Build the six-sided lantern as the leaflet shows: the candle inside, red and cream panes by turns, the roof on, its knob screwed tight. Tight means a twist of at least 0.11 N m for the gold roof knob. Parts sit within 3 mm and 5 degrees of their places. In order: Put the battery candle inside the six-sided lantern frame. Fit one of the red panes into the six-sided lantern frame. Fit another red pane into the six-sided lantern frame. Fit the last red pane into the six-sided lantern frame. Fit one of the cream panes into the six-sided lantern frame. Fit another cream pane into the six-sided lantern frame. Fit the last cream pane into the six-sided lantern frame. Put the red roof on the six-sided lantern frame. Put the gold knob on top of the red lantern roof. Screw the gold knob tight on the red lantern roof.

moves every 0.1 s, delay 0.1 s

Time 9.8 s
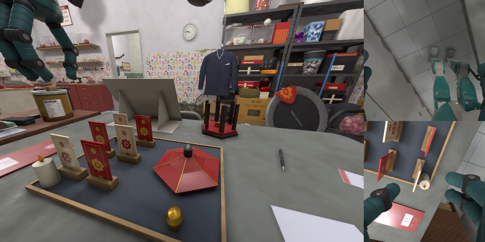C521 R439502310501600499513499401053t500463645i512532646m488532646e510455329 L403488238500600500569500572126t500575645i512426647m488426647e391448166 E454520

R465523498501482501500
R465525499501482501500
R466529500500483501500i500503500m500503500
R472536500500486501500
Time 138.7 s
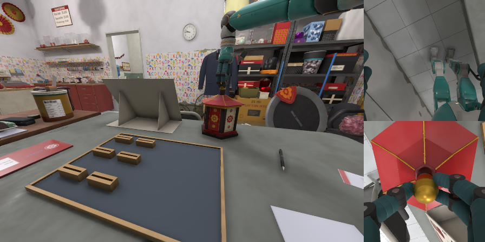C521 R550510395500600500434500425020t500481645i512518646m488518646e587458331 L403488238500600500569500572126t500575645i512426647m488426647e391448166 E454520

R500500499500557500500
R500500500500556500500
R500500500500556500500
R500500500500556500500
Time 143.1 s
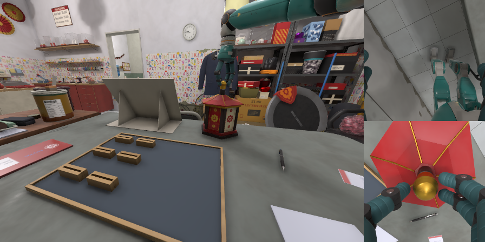C521 R549509395500600500572500569033t500474646i512525646m488525647e588459331 L403488238500600500569500572126t500575645i512426647m488426647e391448166 E454520

R500500500500445500500
R500499500500445500500
R500501500500445499500
R500500501500449500500
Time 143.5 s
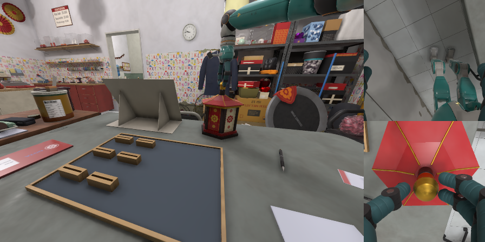C521 R549509395500600500500500600033t500474646i512525646m488525647e587459331 L403488238500600500569500572126t500575645i512426647m488426647e391448166 E454520

R500499500500467500500
hold
R500500500
hold
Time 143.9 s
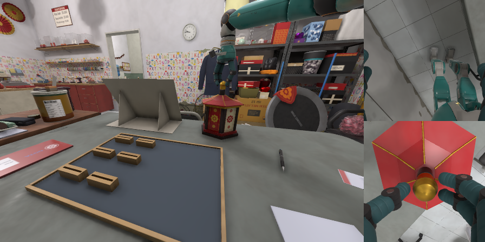C521 R549509395500600500462500592033t500474646i512525646m488525647e587459331 L403488238500600500569500572126t500575645i512426647m488426647e391448166 E454520

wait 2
Rt500505500i500496500m500495500
hold
Rt500505500i500496500m500494500
Rt500501500i500496501m500494500
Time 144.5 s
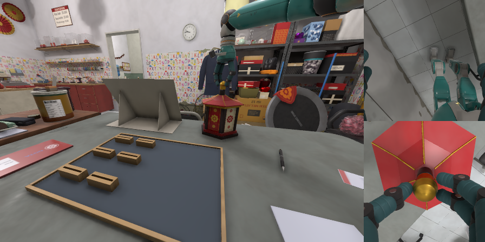C521 R549509395500600500462500592027t500477646i512522646m488521647e587459331 L403488238500600500569500572126t500575645i512426647m488426647e391448166 E454520

Ri500496501m500499500
Ri500495500m500500499
R500500500500512500500t500502499i500499499m500497499
R500500500500534500500t500507498i500496498m500493498
R501500499500550500500t500511496i500494497m500490497
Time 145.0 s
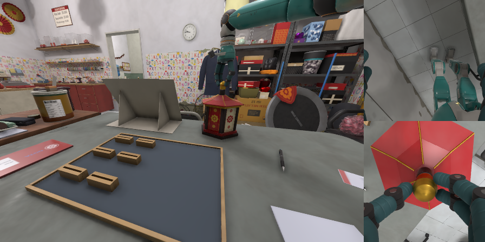C521 R549509395500600500474500597025t500477646i512519647m488521647e587459331 L403488238500600500569500572126t500575645i512426647m488426647e391448166 E454520

R501500499500556500500i500493498m500490497
R501500499500557500500t500511497i500492498m500489497
R501500499500556500500t500512496i500491497m500488496
R501500499500556500500t500513496i500490497m500487496
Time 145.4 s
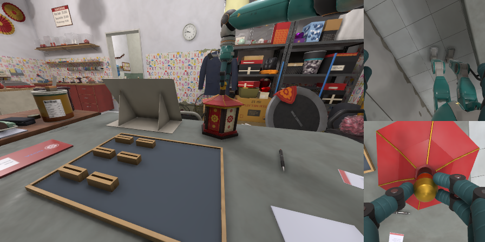C521 R549509395500600500553500585023t500479645i512518646m488520647e588459331 L403488238500600500569500572126t500575645i512426647m488426647e391448166 E454520

R501500499500556500500
R501500499500557500500
R501500499500557500500
R501500498499556500500
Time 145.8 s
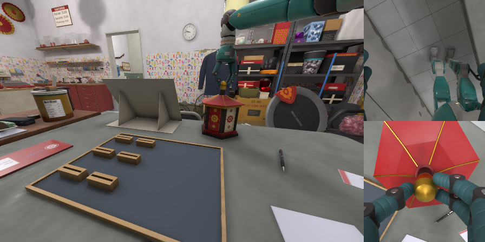C521 R549509396500600501598500518022t500479645i512518646m488519647e588459331 L403488238500600500569500572126t500575645i512426647m488426647e391448166 E454520

R500500498499556500500
R500500499500556500500
R500500499500556500500
R500500499500556500500
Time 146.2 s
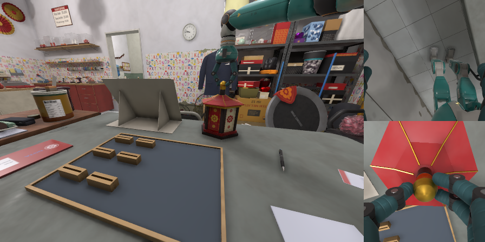C521 R550509396500600501580500440022t500479646i512517646m488519647e587459331 L403488238500600500569500572126t500575645i512426647m488426647e391448166 E454520

R500500499500556500500
R500500499500557500500e500496499
R499500499499557500500
R499500500500556500500
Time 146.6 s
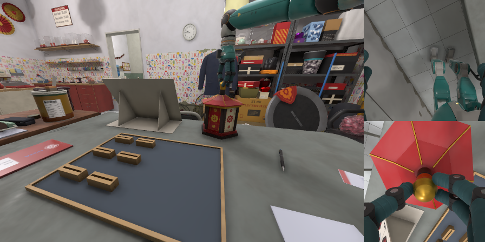C521 R550509395500600500509500400022t500479646i512517646m488519647e588458331 L403488238500600500569500572126t500575645i512426647m488426647e391448166 E454520

R499500500500556500500
R500500500500556501500
R500500500500556501500
R500500500500557500500
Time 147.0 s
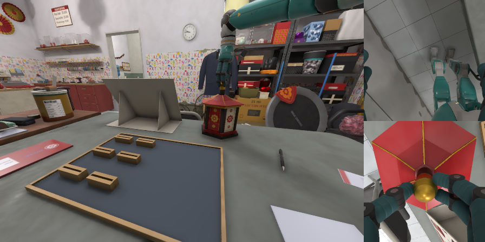C521 R550509395500600500433500426022t500479646i512517646m488519647e587458331 L403488238500600500569500572126t500575645i512426647m488426647e391448166 E454520

R500500500500557500500
R500499500500556500500
R500499500500556500500
R499500500500556500500
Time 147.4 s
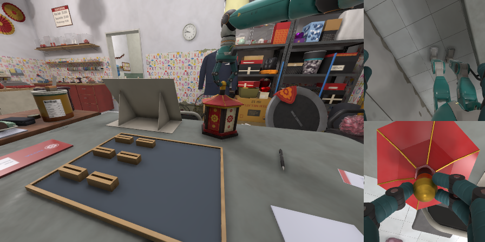C521 R550509395500600500400500500022t500479646i512517646m488519647e588458331 L403488238500600500569500572126t500575645i512426647m488426647e391448166 E454520

R499500500500556500500
R500500500500544500500
R500499500500522500500
hold
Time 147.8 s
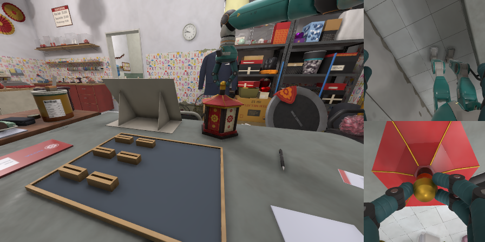C521 R549509395500600500423500564022t500479646i512517646m488519647e587458331 L403488238500600500569500572126t500575645i512426647m488426647e391448166 E454520

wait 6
Rt500507498i500496499m500494499
Rt500499500i500499500m500499500
Rt500498500i500501500m500501500
Rt500497500i500503500m500503500
Rt500497500i500504500m500504500
